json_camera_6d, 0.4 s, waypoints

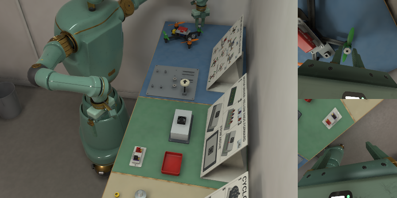R -182 107 1273, 4 73 68, -60 56 -56, 110. L 344 -498 2087, 4 73 68, 95 -25 21, 30. Base. Camera 2006, -4 -73 -68
{"right": {"position": [-0.182, 0.107, 1.273], "rotation": [0.797, 0.386, -0.464, -0.602, 0.565, -0.564], "gripper": 0.110}, "left": {"position": [0.344, -0.498, 2.087], "rotation": [-0.322, -0.637, 0.700, 0.946, -0.248, 0.209], "gripper": 0.030}, "base": [0.000, 0.000, 0.000]}

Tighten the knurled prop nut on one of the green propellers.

{"right": {"position": [-0.182, 0.108, 1.273], "rotation": [0.797, 0.386, -0.464, -0.602, 0.565, -0.564], "gripper": 0.110}, "left": {"position": [0.344, -0.498, 2.087], "rotation": [-0.324, -0.638, 0.698, 0.945, -0.252, 0.208], "gripper": 0.027}, "base": [0.000, 0.000, 0.000]}
